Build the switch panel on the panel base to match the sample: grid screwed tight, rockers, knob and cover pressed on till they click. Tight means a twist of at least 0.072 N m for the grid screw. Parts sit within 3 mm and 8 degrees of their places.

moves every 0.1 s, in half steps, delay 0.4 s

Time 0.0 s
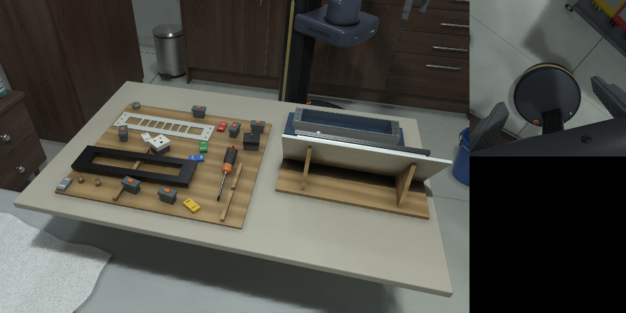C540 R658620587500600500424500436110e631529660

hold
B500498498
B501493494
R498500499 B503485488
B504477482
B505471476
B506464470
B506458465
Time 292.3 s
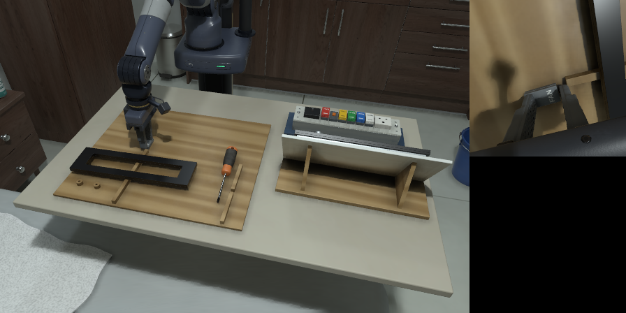C540 R435674472500600500480500402041e452570541

R498508495500500500500
hold
hold
R498480495
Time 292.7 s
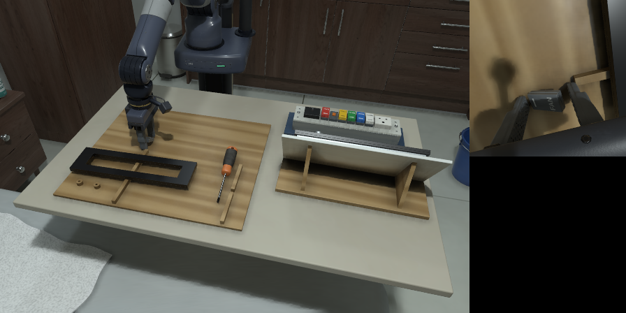C540 R435674473500600500481500402053e452570541

R498452493
R498440495
R499454502
R499478502
hold
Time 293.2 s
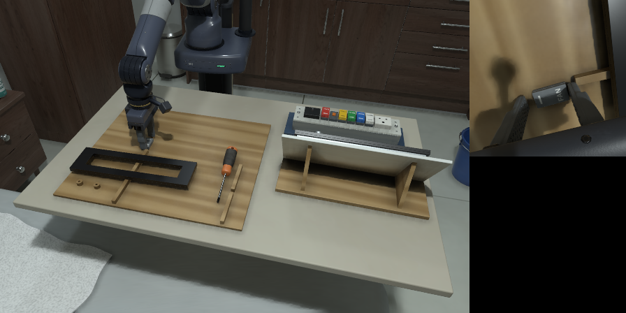C540 R435674473500600501481501402054e452570542

hold
R501498503
hold
hold
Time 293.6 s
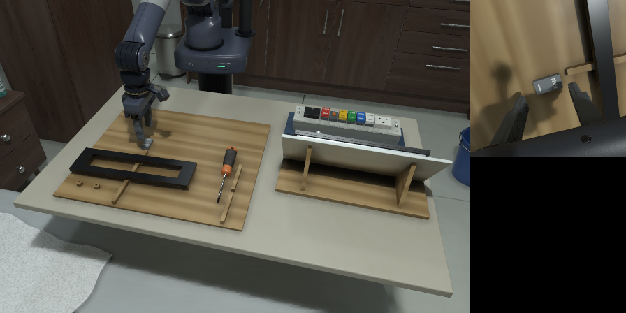C540 R435664472500600500481500402055e453566544

R499524502500498500500
R499548502
R499556502
R499544502
R499524502
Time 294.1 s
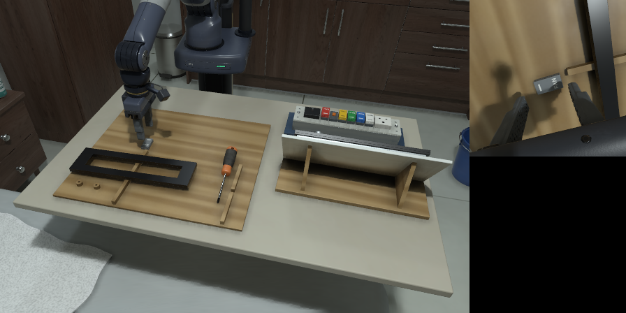C540 R435666472500600500481500402055e453566543

R499518502500500500460
R499516502503500499460
R500516504504500500460
R502516512506500500460
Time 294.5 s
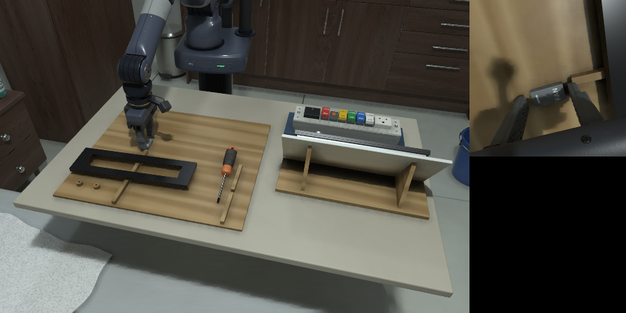C540 R435673472500600500482499402054e452570541

R502516518507498498464
hold
hold
hold
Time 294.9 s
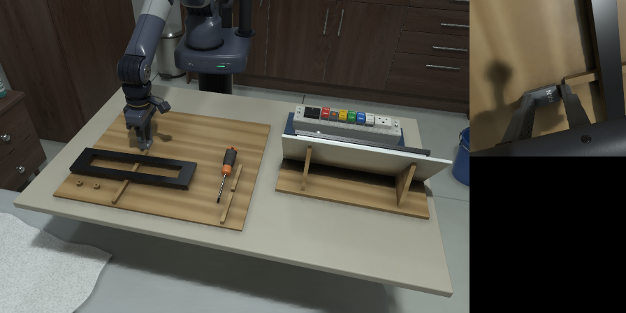C540 R435673470499600497481497402032e452570541

hold
hold
R499514497500500500540
R499514497500500500540
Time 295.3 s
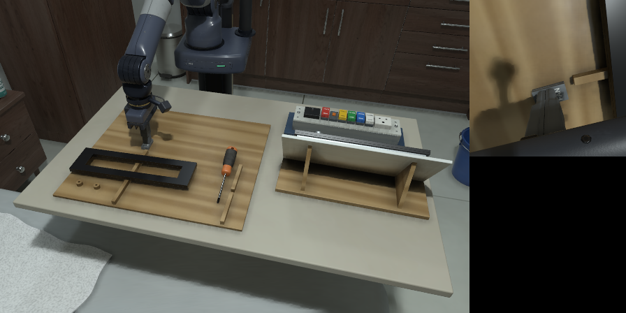C540 R435674473500600500482500402000e452570541

R499514497497500501540
R499514497497500501540
R500514500500500500539
R502514507
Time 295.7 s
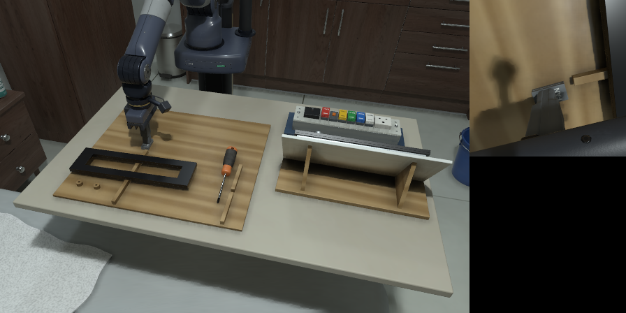C540 R435674473500600501482501402001e452570541

hold
hold
hold
hold
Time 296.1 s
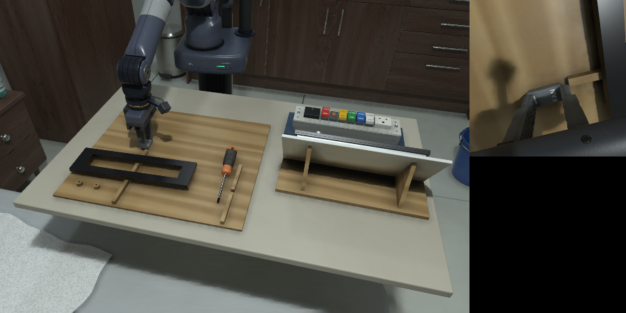C540 R435674471500600500482500402040e452570541

hold
hold
R498506495500500500492
hold
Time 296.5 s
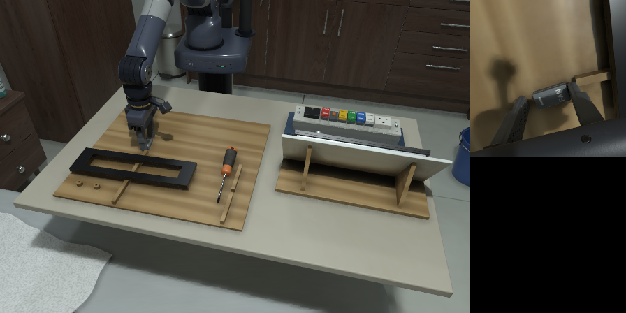C540 R435675473500600500482500402054e452570541

hold
hold
hold
hold
hold
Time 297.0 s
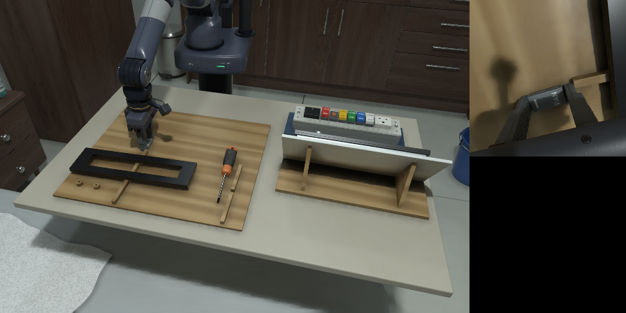C540 R435676472500600501482501402046e452571540

hold
R501498503500500500460
R501498503500500500460
R499498502500500500460
R499500502500500500490
R499500502500500500490
